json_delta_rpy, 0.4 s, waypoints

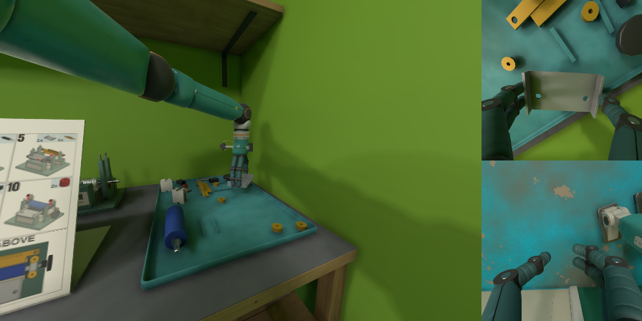R -82 -337 347, 0 0 -100, 34 94 0, 33, tips 0 -26 146, 12 24 147, -12 24 147. L 583 489 866, 0 0 -100, 88 48 0, 106, tips 0 63 146, 12 -60 147, -12 -60 147. Base. Head 46 11. Camera 170 67 1047, 68 70 -19, 72 -70 0

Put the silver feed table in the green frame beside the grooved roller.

{"right": {"position": {"x": -0.5, "y": 0.2, "z": 0.1}, "thumb": {"thumb_x": 0.0, "thumb_y": -0.3, "thumb_z": 0.1}, "index": {"index_x": 0.0, "index_y": 0.2, "index_z": 0.5}, "middle": {"middle_x": 0.0, "middle_y": 0.2, "middle_z": 0.5}}, "left": {"position": {"x": -112.2, "y": 61.6, "z": 74.9}, "rotation": {"roll": -0.3, "pitch": 0.3, "yaw": -12.6}, "grip": 0.72, "thumb": {"thumb_x": 0.0, "thumb_y": -35.6, "thumb_z": -0.6}, "index": {"index_x": 0.0, "index_y": 28.5, "index_z": 0.1}, "middle": {"middle_x": 0.0, "middle_y": 28.6, "middle_z": 0.1}}, "base": {"forward": -0.1, "left": 0.0, "turn_left": 0.0}, "head": {"pan": 0.0, "tilt": -0.1}}
